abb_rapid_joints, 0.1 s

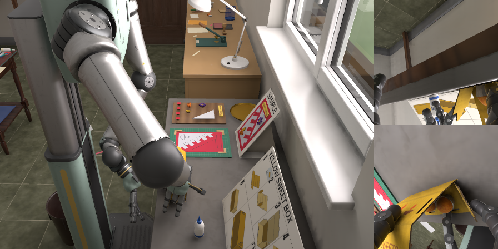R joints 54 53 -123 110 -6 -14 -123, 297 -122 74, 10 55 -83, -42 -73 -53, 92, tips 0 -56 145, 23 99 133, 0 54 147, -23 103 129. L joints 18 -3 -144 63 67 -52 -53, 190 -123 -7, 66 -42 -62, 68 68 26, 126, tips 0 76 145, 23 -103 129, 0 -74 147, -23 -103 129. Torso joints 880. Base. Camera 294 -985 963, 2 81 -58, 100 -3 -1
T_ROB_R: MoveAbsJ [54.4,52.9,-123.1,110.1,-5.5,-14.4,-122.6], vmax, fine, tool0;
T_ROB_R: g_MoveTo 91.8;
T_ROB_R: Set_thumb [0.0,-55.9,144.6];
T_ROB_R: Set_index [23.0,98.6,132.7];
T_ROB_R: Set_middle [0.0,53.6,146.8];
T_ROB_R: Set_ring [-23.0,102.7,129.0];
T_ROB_L: MoveAbsJ [17.5,-2.9,-143.8,63.2,66.7,-51.6,-52.8], vmax, fine, tool0;
T_ROB_L: g_MoveTo 126.1;
T_ROB_L: Set_thumb [0.0,76.3,144.7];
T_ROB_L: Set_index [23.0,-102.6,128.9];
T_ROB_L: Set_middle [0.0,-74.0,146.9];
T_ROB_L: Set_ring [-23.0,-102.6,129.1];
Set_torso [880.2];
Set_base [0.0,0.0,0.0];

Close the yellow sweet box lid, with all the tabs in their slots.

T_ROB_R: MoveAbsJ [54.5,51.4,-122.3,110.0,-7.6,-14.4,-119.3], vmax, fine, tool0;
T_ROB_R: g_MoveTo 91.4;
T_ROB_R: Set_thumb [0.0,-55.2,144.8];
T_ROB_R: Set_index [23.0,101.9,129.3];
T_ROB_R: Set_middle [0.0,53.9,146.7];
T_ROB_R: Set_ring [-23.0,103.1,129.4];
T_ROB_L: MoveAbsJ [18.2,-2.0,-143.0,64.3,64.4,-50.2,-50.2], vmax, fine, tool0;
T_ROB_L: g_MoveTo 117.8;
T_ROB_L: Set_thumb [0.0,65.7,148.7];
T_ROB_L: Set_index [23.0,-103.4,129.2];
T_ROB_L: Set_middle [0.0,-73.9,147.0];
T_ROB_L: Set_ring [-23.0,-102.9,128.9];
Set_base [-0.2,0.1,0.0];
